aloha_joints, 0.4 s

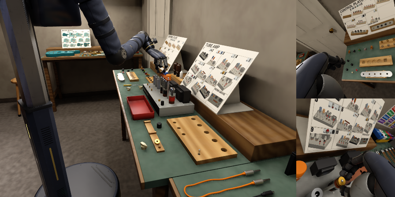R joints 20 3 -24 87 -33 -110 92, 516 -230 179, 2 -10 -99, 16 -98 10, 15, tips 10 33 123, 24 64 125, 6 62 124, -10 41 60, -21 40 54. L joints 33 74 -18 129 63 -84 43, 458 330 454, 0 0 -100, -100 0 0, 96, tips 15 12 123, 21 -106 124, 4 -106 125, -13 -107 122, -28 -104 102. Torso joints 931. Base. Camera -291 -956 450, 64 66 -38, 72 -69 0
[0.571, 1.285, -0.310, 2.257, 1.104, -1.469, 0.745, 1.00, 0.015, 0.012, 0.123, 0.021, -0.106, 0.124, 0.004, -0.106, 0.125, -0.013, -0.107, 0.122, -0.028, -0.104, 0.102, 0.355, 0.060, -0.427, 1.511, -0.570, -1.926, 1.602, 0.16, 0.010, 0.033, 0.123, 0.024, 0.064, 0.125, 0.006, 0.062, 0.124, -0.010, 0.041, 0.060, -0.021, 0.040, 0.054, 0.931, 0.000, 0.000, 0.000]

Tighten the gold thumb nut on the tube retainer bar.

[0.571, 1.285, -0.309, 2.258, 1.105, -1.469, 0.746, 1.00, 0.015, 0.012, 0.123, 0.021, -0.106, 0.124, 0.004, -0.106, 0.125, -0.013, -0.107, 0.122, -0.028, -0.104, 0.102, 0.359, 0.058, -0.426, 1.506, -0.571, -1.927, 1.602, 0.34, 0.016, 0.023, 0.125, 0.024, 0.070, 0.126, 0.006, 0.071, 0.125, -0.010, 0.041, 0.065, -0.021, 0.040, 0.058, 0.931, 0.000, 0.000, 0.000]
